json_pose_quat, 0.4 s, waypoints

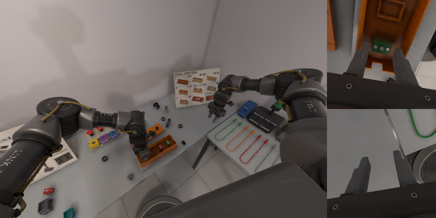R 511 -498 849, 0 -1 -100, -100 -9 0, 38. L 418 7 807, 0 1 -100, -97 -26 0, 38. Base. Camera 128 -24 1455, 67 -20 -71, -29 -96 0
{"right": {"position": [0.511, -0.498, 0.849], "rotation": [0.001, 0.737, -0.676, 0.002], "gripper": 0.038}, "left": {"position": [0.418, 0.007, 0.807], "rotation": [0.003, -0.792, 0.610, 0.002], "gripper": 0.038}, "base": [0.000, 0.000, 0.000]}

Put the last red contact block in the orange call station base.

{"left": {"position": [0.414, 0.070, 0.849], "rotation": [0.003, -0.839, 0.544, 0.001]}, "base": [0.000, 0.000, 0.001]}
